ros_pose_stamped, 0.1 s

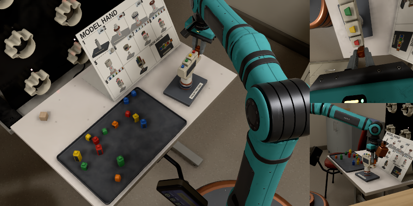R 422 -491 157, 0 0 -100, 99 -13 0, 19. Camera 155 405 1089, 26 -52 -81, -90 -44 -1
pose: {position: {x: 0.4217, y: -0.4905, z: 0.1567}, orientation: {x: -0.750, y: -0.661, z: -0.001, w: 0.002}}
gripper: {position: 0.0192}

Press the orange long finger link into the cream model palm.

pose: {position: {x: 0.4218, y: -0.4905, z: 0.1490}, orientation: {x: -0.750, y: -0.662, z: -0.001, w: 0.002}}
gripper: {position: 0.0108}
